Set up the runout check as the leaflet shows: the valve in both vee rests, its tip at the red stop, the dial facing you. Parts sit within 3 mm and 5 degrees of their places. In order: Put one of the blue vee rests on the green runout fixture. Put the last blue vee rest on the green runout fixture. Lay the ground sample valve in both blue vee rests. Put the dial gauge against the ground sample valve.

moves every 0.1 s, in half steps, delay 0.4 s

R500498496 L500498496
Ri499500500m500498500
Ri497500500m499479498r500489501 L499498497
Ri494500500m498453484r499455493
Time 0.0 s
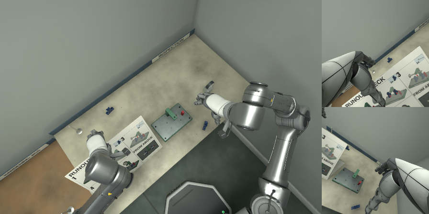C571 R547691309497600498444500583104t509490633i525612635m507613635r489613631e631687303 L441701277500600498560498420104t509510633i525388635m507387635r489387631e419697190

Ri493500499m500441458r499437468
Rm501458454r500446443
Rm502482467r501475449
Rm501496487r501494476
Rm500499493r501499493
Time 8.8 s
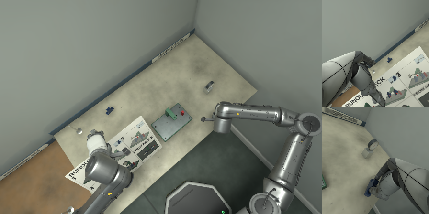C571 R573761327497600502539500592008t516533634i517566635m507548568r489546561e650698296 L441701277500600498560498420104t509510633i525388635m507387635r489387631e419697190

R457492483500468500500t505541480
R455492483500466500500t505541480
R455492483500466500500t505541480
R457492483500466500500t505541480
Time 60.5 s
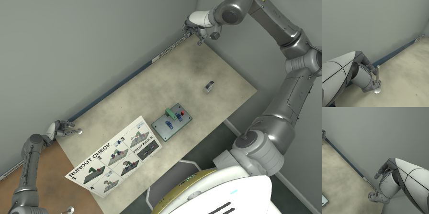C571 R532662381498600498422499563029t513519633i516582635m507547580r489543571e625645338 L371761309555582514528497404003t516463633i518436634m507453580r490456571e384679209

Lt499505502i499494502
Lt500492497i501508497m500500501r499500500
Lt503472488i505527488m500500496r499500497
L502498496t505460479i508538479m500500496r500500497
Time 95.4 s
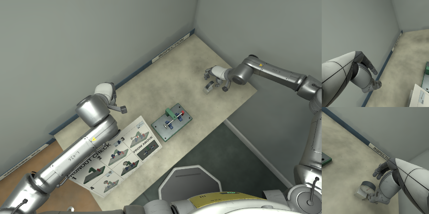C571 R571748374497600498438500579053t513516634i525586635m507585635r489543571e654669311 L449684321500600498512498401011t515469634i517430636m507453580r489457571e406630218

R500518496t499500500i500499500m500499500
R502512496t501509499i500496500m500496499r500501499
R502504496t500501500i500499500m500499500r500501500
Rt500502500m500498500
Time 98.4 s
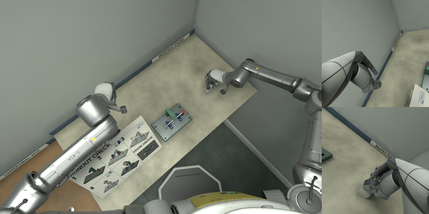C571 R571755373497600498438500579012t516535633i527562635m507563635r489544565e653672312 L449684321500600498512498401011t515469634i517430636m507453580r489457571e406630218

R500494502496500494500t506542479
R500492500496500494500t506542479r500501499
R502490498t506542479r500501499
R502486498t506542479i490479490m502480489
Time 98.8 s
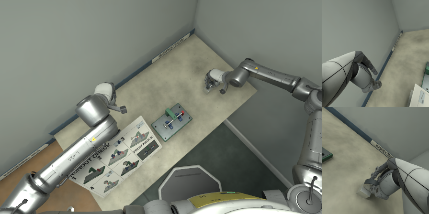C571 R571755374500600496438503579011t516534634i531561635m504563635r489545562e652672312 L449684321500600498512498401011t515469634i517430636m507453580r489457571e406630218

R504482498t507542479
R502480498t507542479i490479489
R502480498t507542479i488479490
R502478498t507542478m499480489
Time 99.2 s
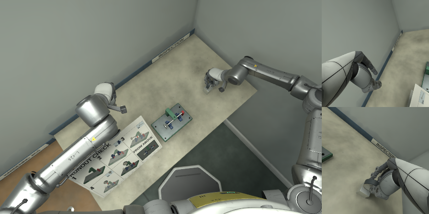C571 R571754374502600494438506578011t516534634i531560635m504563635r489546560e651671313 L449684321500600498512498401011t515469634i517430636m507453580r489457571e406630218

R502478498t507542479i495478490m500481490
R500480496t507542479i493478489m498482490
R500480496t507542478
R502478498t507542478m503483490
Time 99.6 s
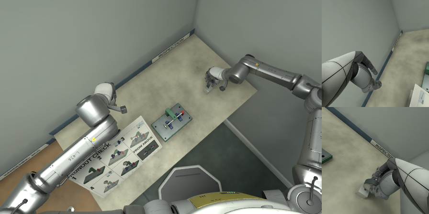C571 R571749374502600494438506579011t516534634i528561635m509563634r489546560e651669313 L449684321500600498512498401011t515469634i517430636m507453580r489457571e406630218

R502478498t506542479
R502478496t506542478
R502478498t506542478m494484492
R502482498t507542478
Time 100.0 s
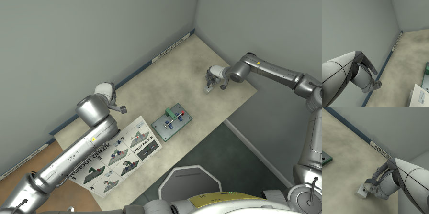C571 R571746374502600494438506579011t516534634i527561635m504562634r489546560e652667313 L449684321500600498512498401011t515469634i517430636m507453580r489457571e406630218

R502484498t507542478m496483491
R502488498t507542479m499481490
Rt507542479
Rt507542479m496482491
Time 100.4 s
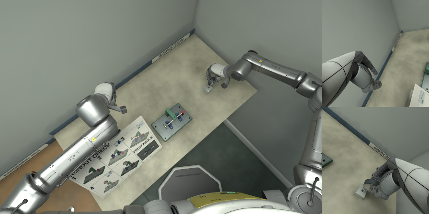C571 R571742374502600494438506578011t516534634i527561635m505563634r489546560e652665312 L449684321500600498512498401011t515469634i517430636m507453580r489457571e406630218

Rt507542478m494483491
Rt507542479m496482491
R500490496t507542479m499481490
R497478492t507542479
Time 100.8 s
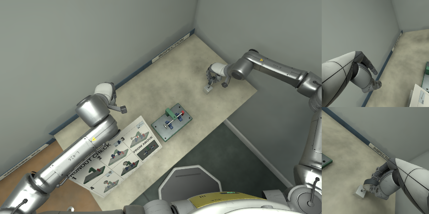C571 R571741374502600494438506579011t516534634i528561635m510563635r489546560e652665312 L449684321500600498512498401011t515469634i517430636m507453580r489457571e406630218

R493460488t507542479
R489442485t507542479
R487436481t507542479
R480442475t507542479i494477489e490462501
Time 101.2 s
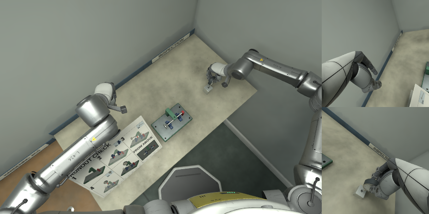C571 R570738374502600494438506579011t516534634i527561635m504563635r489546560e652663312 L449684321500600498512498401011t515469634i517430636m507453580r489457571e406630218

R474456468500502500500t507542479
R465470460502504500500t507542479
R459482455502504500500t507541479i498476489m502482490
R454490451502504500500t506541479
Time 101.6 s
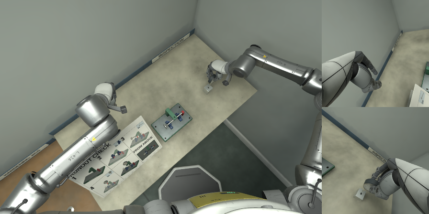C571 R567728370502600495438506579011t516534634i526561635m503562635r489546560e652656311 L449684321500600498512498401011t515469634i517430636m507453580r489457571e406630218

R452494449502504500500t506541479
R450494449502504500500t506541479m499483491
R452494449500506500500t506541479
R450492449500506500500t506541479
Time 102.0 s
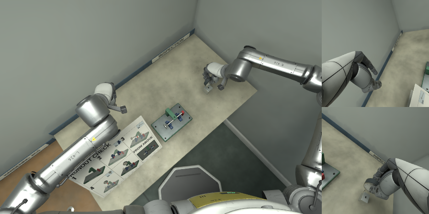C571 R559724362502600496441504580011t516534634i524562636m507562635r489546560e648650312 L449684321500600498512498401011t515469634i517430636m507453580r489457571e406630218

R450492449502504500500t506541479
R450490449502504500500t506541479
R450492447502504500500t506541479
R450492447502504500500t506541479
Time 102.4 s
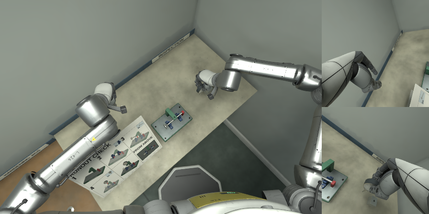C571 R546723350502600497444503583011t516535634i525562636m507562635r489546560e641647315 L449684321500600498512498401011t515469634i517430636m507453580r489457571e406630218

R452494445502504500500t506541479
R452496445502504500500t506541479
R452496447502504500500t505541479
R452498451502504500500t505541479
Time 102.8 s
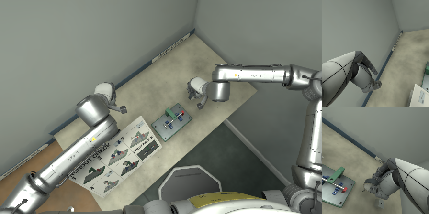C571 R535722340502600498447502585011t516535634i525562636m507562635r489546560e631644317 L449684321500600498512498401011t515469634i517430636m507453580r489457571e406630218

R453504453t505541479
R455516457502502500500t505541479
R463524464t505541479
R472522474t505541479
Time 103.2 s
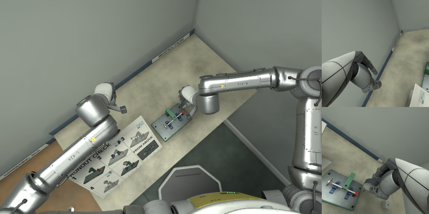C571 R525722329502600500450501586011t516535634i525562636m507562635r489546560e618642318 L449684321500600498512498401011t515469634i517430636m507453580r489457571e406630218

R483514483t505541479
Rt505541479
R502498498500500502500t505541479
R504498498t505541479
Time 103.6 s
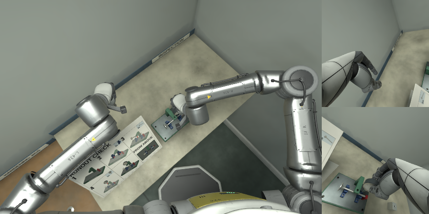C571 R517726323502600500450501587011t516535634i525562636m507562635r489546560e607645319 L449684321500600498512498401011t515469634i517430636m507453580r489457571e406630219

Rt505541479
Rt505541479
Rt505541479
R502498498500498500500t505541479
